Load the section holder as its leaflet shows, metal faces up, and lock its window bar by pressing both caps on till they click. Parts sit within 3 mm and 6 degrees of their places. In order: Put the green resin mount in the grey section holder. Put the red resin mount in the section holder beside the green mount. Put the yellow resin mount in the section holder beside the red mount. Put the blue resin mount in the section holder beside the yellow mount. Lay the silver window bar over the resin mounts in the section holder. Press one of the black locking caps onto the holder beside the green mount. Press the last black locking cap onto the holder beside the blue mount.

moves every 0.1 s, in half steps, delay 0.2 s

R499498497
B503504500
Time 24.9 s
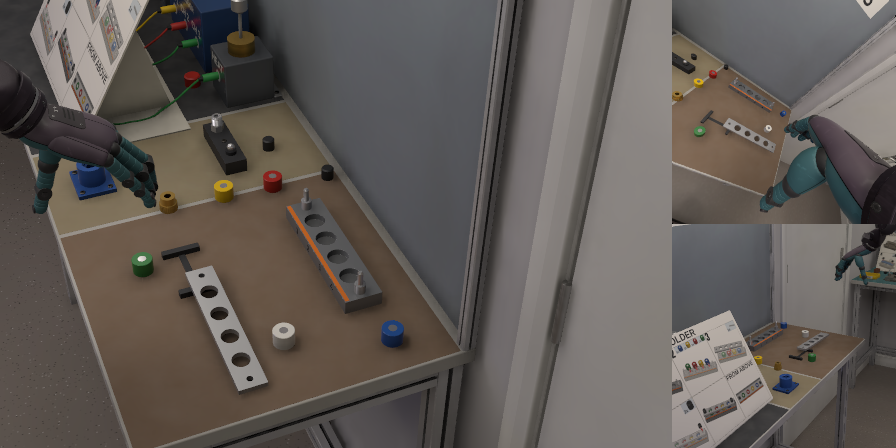C540 R433685483500600500596500529096t515488623i521606624m504606625r487607622l472604602e338583452

B509515500
R499500502 B517529500
B524541501
B527547501
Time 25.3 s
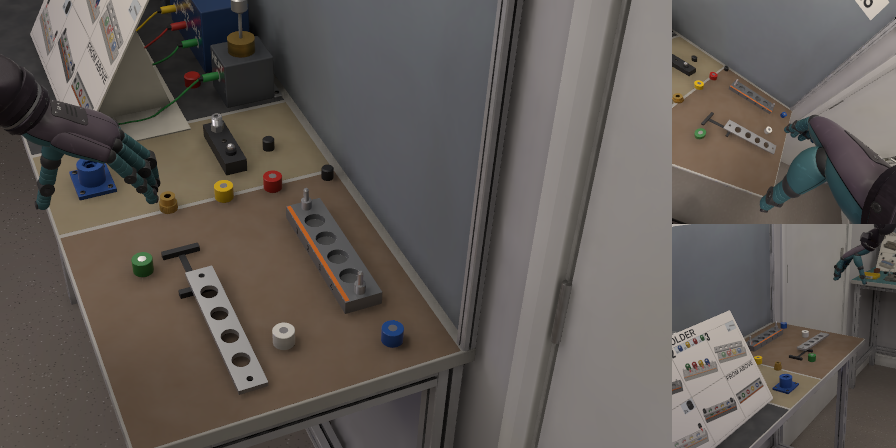C540 R434685486500600501596500529096t515488623i521606624m504606625r487607622l472604602e339583454

B527546501
B523539500
B516526500
B507512500
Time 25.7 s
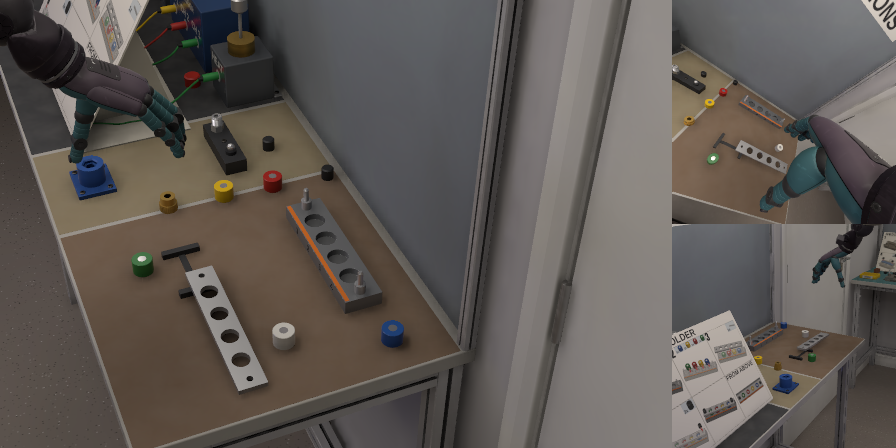C540 R439685510500600500596500529096t515488623i521606624m504606625r487607622l472604602e344583475

hold
hold
hold
hold
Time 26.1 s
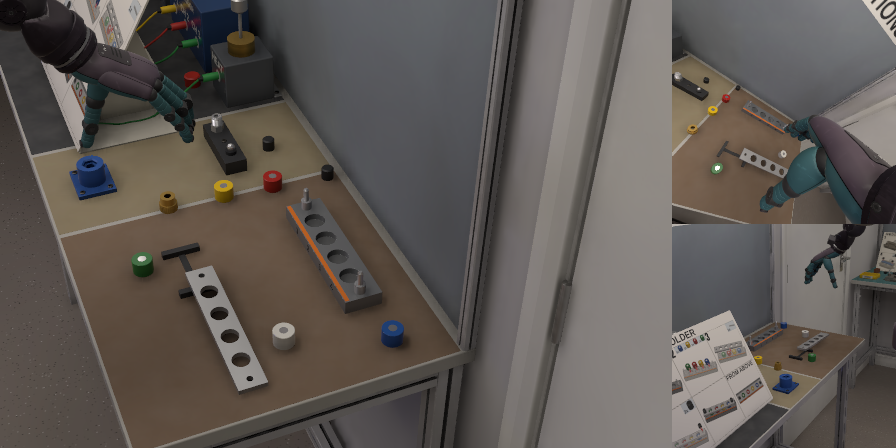C540 R440685515500600500596500529096t515488623i521606624m504606625r487607622l472604602e345583483

hold
hold
hold
hold
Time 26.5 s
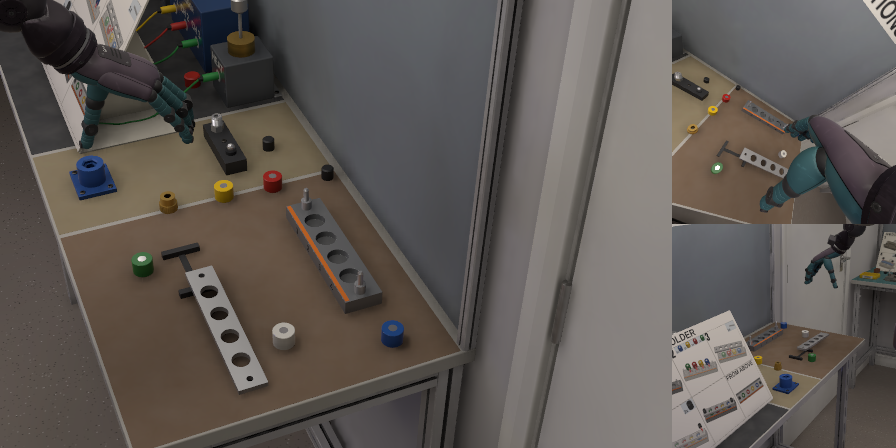C540 R440685515500600500596500529096t515488623i521606624m504606625r487607622l472604602e346583483

Rr500499500
Ri501500500m501500500r500482501l500495503
Ri502500500r501452490l503467506
Rm502500500r502437461l507440489
Ri502500500r502456449l507442460
Rr501482459l502470454
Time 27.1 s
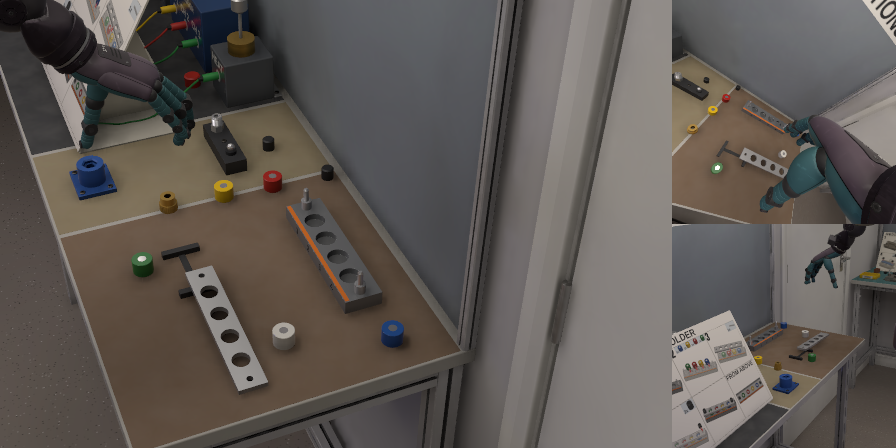C540 R440685515500600500596500529096t515488623i522605624m505606625r488585622l472595607e346583483

Rr501497483l500494469
Rr501499496l501501489
R498502499t500504501i500494501m500495500r500500496l501500496
R496518505500502500500t500512501i500485501m500488500r500501496
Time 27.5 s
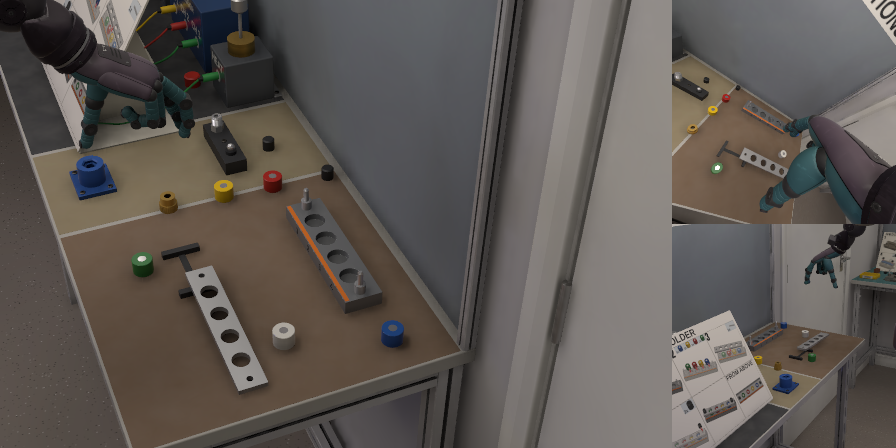C540 R440685515500600500596500529096t515488623i524605624m506606625r490540571l478539564e345583483

R492540510500504500500t500511501i500486501m500488500
R490564516500508500500t500513500i500489500m500488500
R487580519500510500500t500512500i500489500m500488500
R486586523500512500500t500513500i500489500m500488500
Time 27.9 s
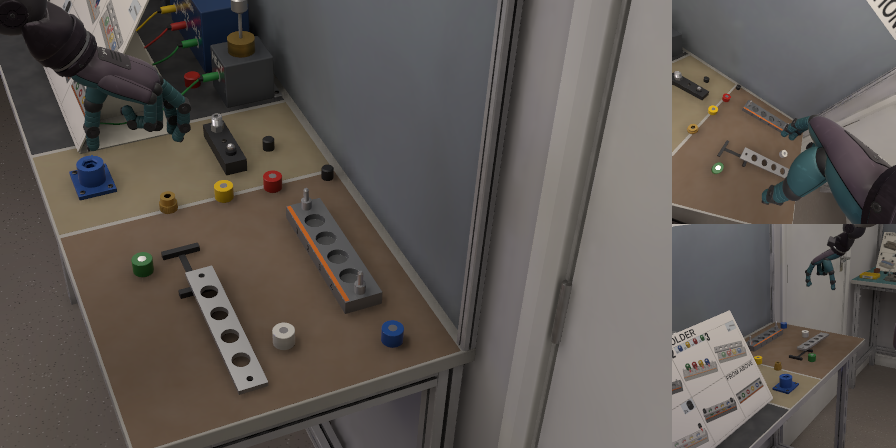C540 R440688516500600500596500529081t515498624i524592626m506596625r490540567l479539560e347583484

R485588524500512500500t500511500i500491500m500488500
R485586524500512500500t500510500i500497500m500496500r500500499l500500499
R486586523501512498500t500502500i500498500m500496500l501500500
R485594524501516498500t500506499i500495499m500496499
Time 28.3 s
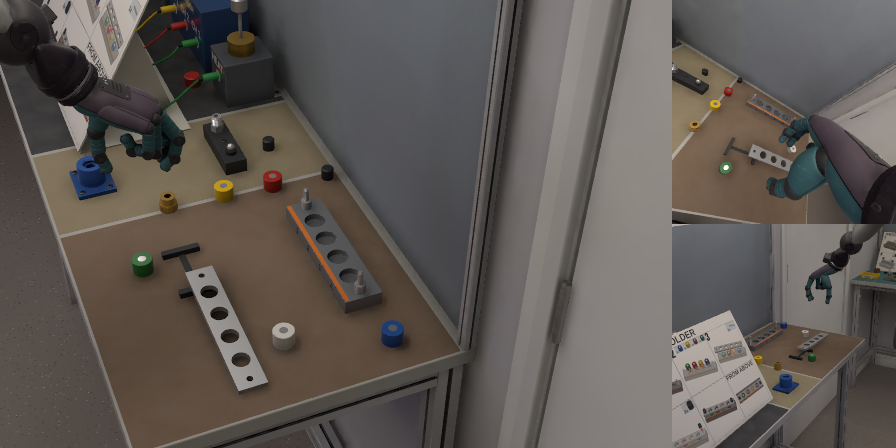C540 R438701519499600500597501523054t515512624i524580626m506582625r490540566l479539560e355584492

R486608527501518498500t501517497i499489498m500489497r500500497l500501498
R485620531501520498500t500499500i500501500m501500500r500500501l500500501
R485624531501518498500t500495501i500504501m500503501r500500501l500500501
R486610527501516498500
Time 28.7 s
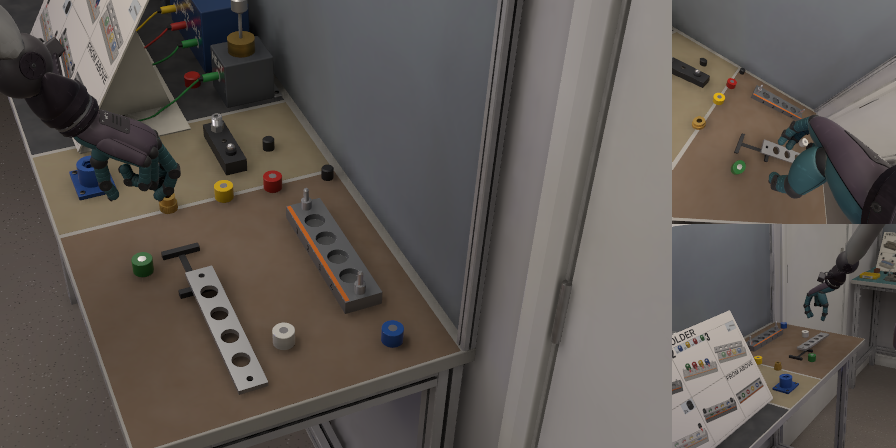C540 R436714523499600501599501516043t515518624i524576625m506577625r490540566l479539559e360591513

R488590521501512498500
R491558514
R495532507
hold
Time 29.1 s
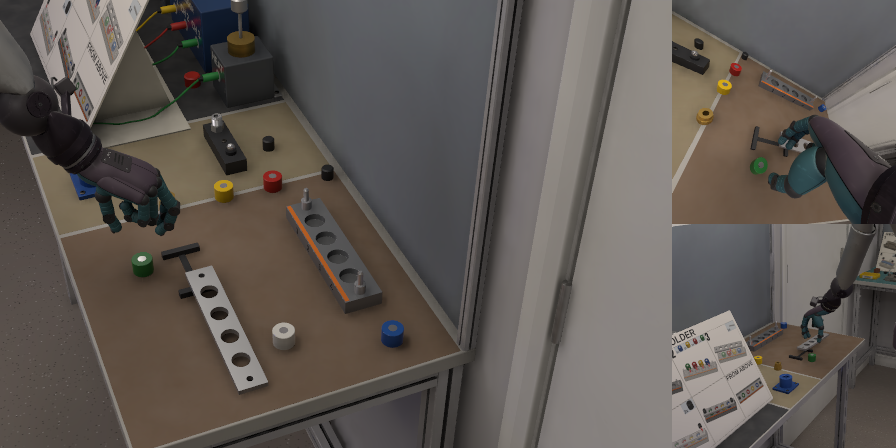C540 R434734529500600501600500506046t515517624i524577626m506578625r490540566l479539560e365606536

hold
hold
hold
hold
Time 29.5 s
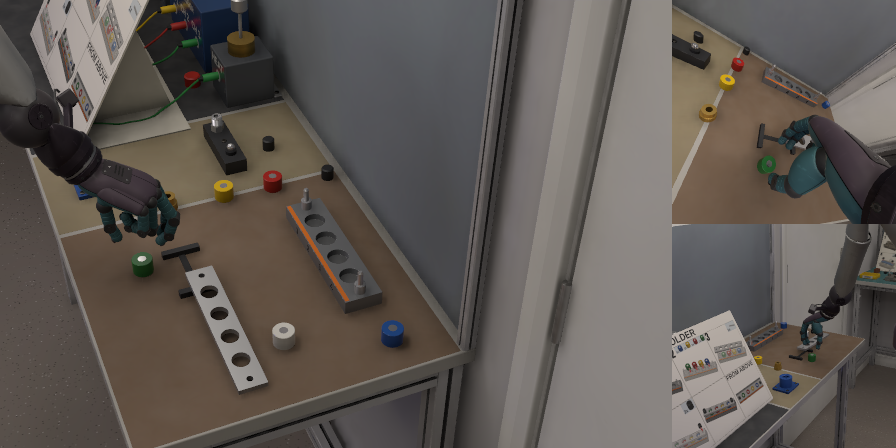C540 R434739530500600501600500504046t515516625i524577626m506578625r490540566l479539560e365610541

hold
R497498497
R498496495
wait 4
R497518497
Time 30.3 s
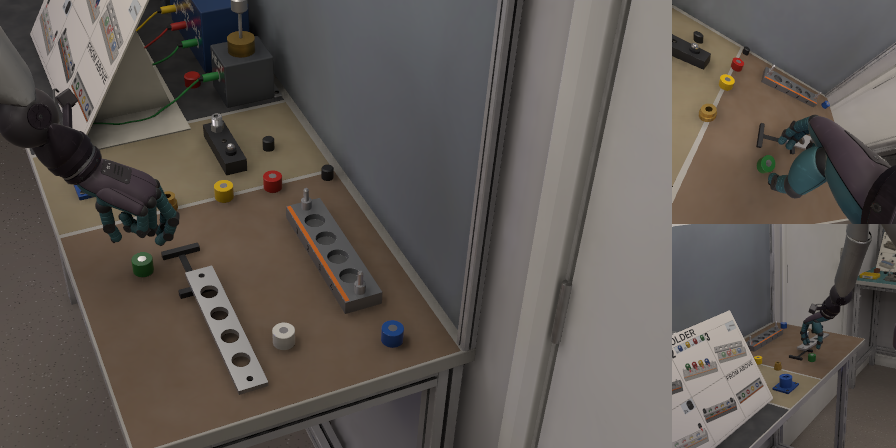C540 R433738529500600501600500504046t515516625i524577626m506578625r490540566l479539560e365610540

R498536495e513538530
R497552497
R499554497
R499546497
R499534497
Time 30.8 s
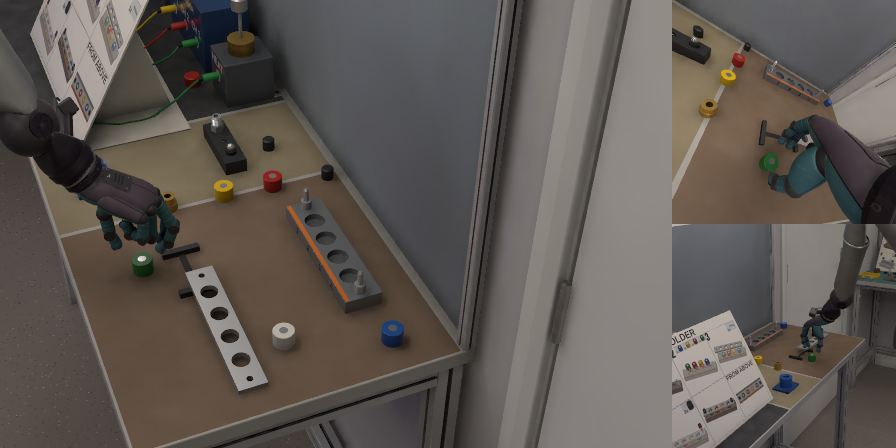C540 R433742529500600501600500504046t515516625i524577626m506578625r490540566l479539560e367614544

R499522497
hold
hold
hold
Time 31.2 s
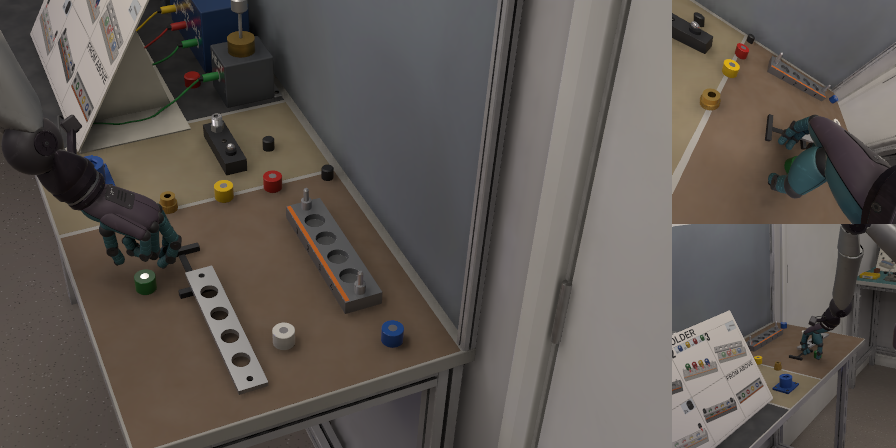C540 R433749529500600501600500504046t515516625i524577626m506578625r490540566l479539560e369621548

hold
R497474497
R497446497
R500414489500498500500
R504402482500492500500
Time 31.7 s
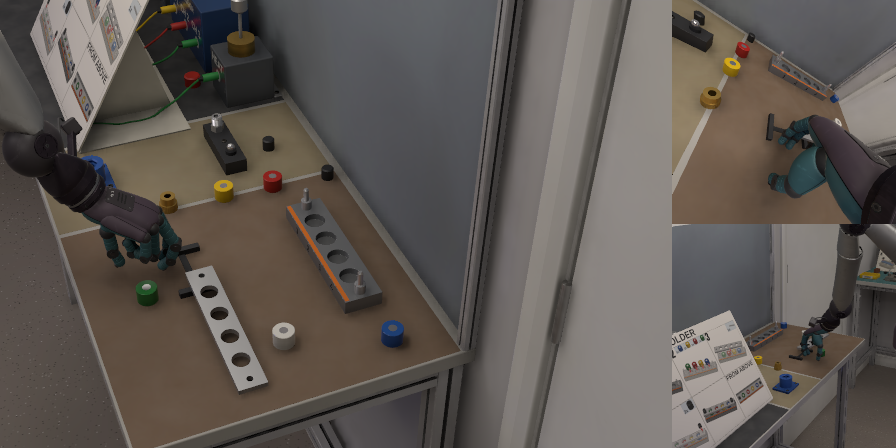C540 R433749529500600501600500504046t515516625i524577626m506578625r490540566l479539560e369621548

R506418477500480500500
R507446475500466500500
R506472477500456500500
R505484479500450500500e551470427
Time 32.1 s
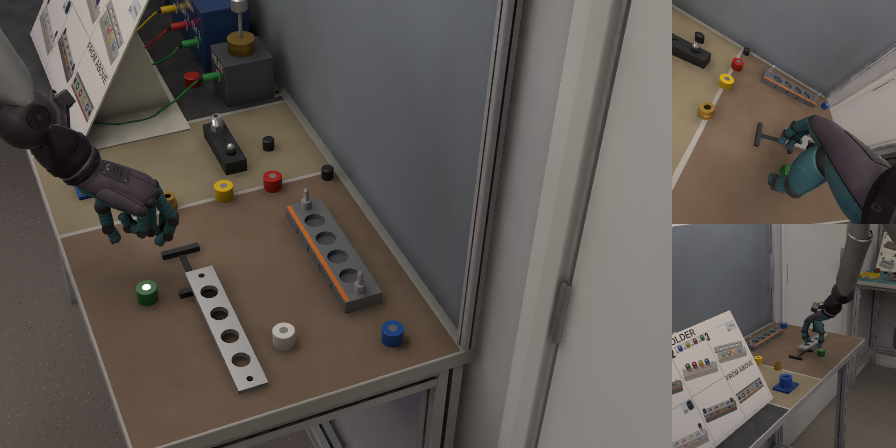C540 R434736527500600501600500508046t515516625i524577626m506578625r490540566l479539560e366607537

R503490480500448500500
R501492479502448501500
R502496477502448501500
R504496476502448501500
